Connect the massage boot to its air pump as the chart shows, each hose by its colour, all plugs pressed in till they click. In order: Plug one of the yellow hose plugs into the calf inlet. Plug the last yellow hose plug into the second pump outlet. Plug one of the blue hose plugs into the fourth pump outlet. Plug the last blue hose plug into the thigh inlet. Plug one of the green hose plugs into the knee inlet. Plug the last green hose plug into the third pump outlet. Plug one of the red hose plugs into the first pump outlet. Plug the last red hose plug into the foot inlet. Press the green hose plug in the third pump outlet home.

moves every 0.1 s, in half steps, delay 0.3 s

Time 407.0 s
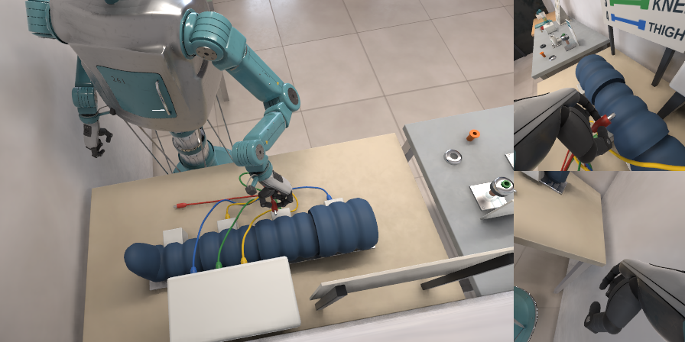C563 R340764414507599516461517409016t517525606i517569608m507544574e332705500 L499734338476590463405470489004t518467606i518441608m507455563e508711417

L489496463500504497500
L491496461500504497500
L491496461
L491496461501504498500
L489496463501504498500
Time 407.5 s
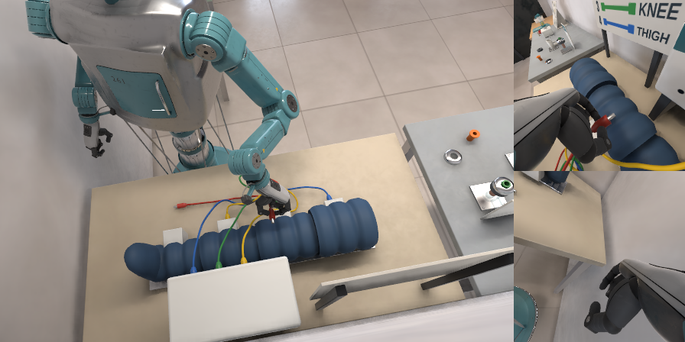C563 R340764414507599516461517409016t517525606i517569608m507544574e332705500 L497734331477590464404472491004t517467606i518441608m507455563e507710409

L492496463500504497500
L492498463e496490468
L495498462500502500500
L498500462
L501500464
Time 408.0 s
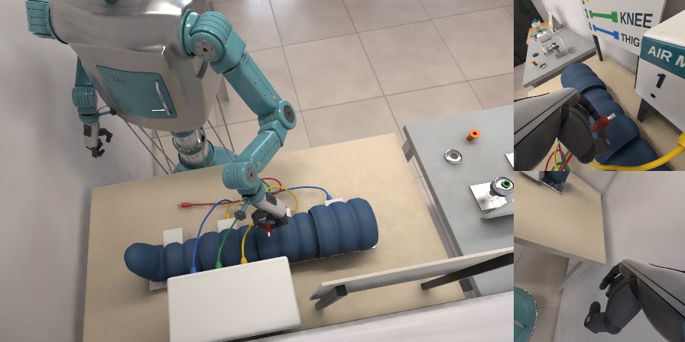C563 R340764414507599516461517409016t517525606i517569608m507544574e332705500 L495733320478591465404474494004t517467606i518441608m507455563e504709399

L500498468
L501498478
L499500487
hold
L500500497
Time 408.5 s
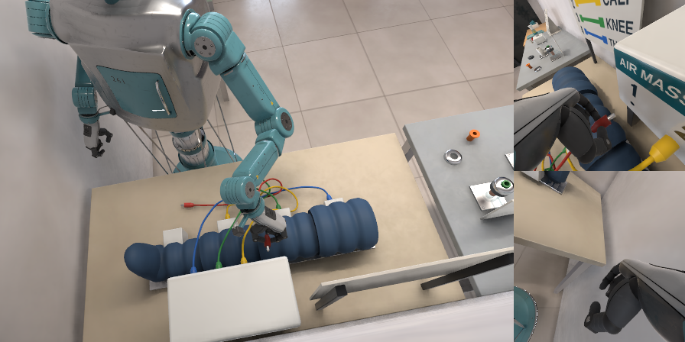C563 R340764414507599516461517409016t517525606i517569608m507544574e332705500 L494733311478591466404474495004t517467606i518441608m507455563e502707391

hold
hold
L501500498
L501500496
L500500493503498500500
L500500490506496502500
